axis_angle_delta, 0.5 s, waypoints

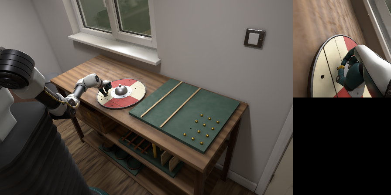R 581 -266 25, 5 -24 -97, 100 0 5, 3, tips 18 33 106, 18 57 108, 6 45 63, -10 43 56, -22 41 51. Base. Camera -532 -626 814, 79 7 -60, 0 -99 -11

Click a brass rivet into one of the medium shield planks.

position: -0.1 0.1 -1.7; gripper: 0.0; thumb: 0.0 0.3 -0.2; index: 0.1 -0.7 -0.4; middle: 0.0 -0.1 0.1; ring: 0.0 0.0 0.0; little: 0.1 -0.1 0.1
base: 0.0 0.0 0.0
